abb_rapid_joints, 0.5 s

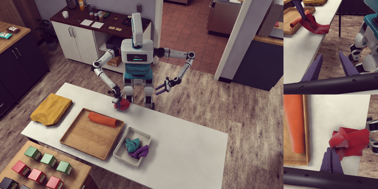R joints 98 29 -114 83 -80 71 -14, 527 -167 112, 1 0 -100, -91 42 -1, 3. L joints 53 88 -78 119 131 -49 -83, 332 214 138, 4 -77 -64, -100 -5 0, 57. Torso joints 405. Base. Camera 1691 130 1721, -64 -4 -77, -5 100 -1
T_ROB_R: MoveAbsJ [98.4,28.8,-113.9,82.7,-80.2,71.4,-14.2], vmax, fine, tool0;
T_ROB_R: g_MoveTo 3.0;
T_ROB_L: MoveAbsJ [53.1,87.6,-77.5,118.7,131.1,-49.4,-83.4], vmax, fine, tool0;
T_ROB_L: g_MoveTo 57.3;
Set_torso [404.5];
Set_base [0.0,0.0,0.0];

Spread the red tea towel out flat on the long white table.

T_ROB_R: MoveAbsJ [107.0,31.3,-112.6,92.3,-78.9,75.7,11.3], vmax, fine, tool0;
T_ROB_R: g_MoveTo 0.0;
